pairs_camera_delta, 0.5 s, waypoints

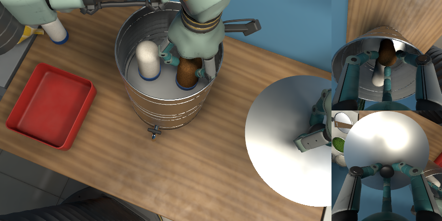R 234 34 439, -1 25 97, -84 -52 13, 22, tips 0 -20 146, 18 11 146, -14 9 146. L 50 -103 578, -1 25 97, 53 82 -21, 44, tips 0 32 146, 24 -16 146, -27 -13 146. Camera 797, 1 -25 -97

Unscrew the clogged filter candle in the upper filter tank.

R: position x=+0 y=+0 z=-1 rotation rx=+0.0 ry=+0.1 rz=+0.0 grip=-15 thumb thumb_x=-2 thumb_y=+20 thumb_z=-10 index index_x=-28 index_y=-15 index_z=-19 middle middle_x=+26 middle_y=-11 middle_z=-15 | L: position x=+1 y=-2 z=-8 rotation rx=+0.0 ry=+3.1 rz=+11.2 grip=-1 thumb thumb_x=+0 thumb_y=-1 thumb_z=+0 index index_x=-1 index_y=+0 index_z=+0 middle middle_x=+0 middle_y=+0 middle_z=+0
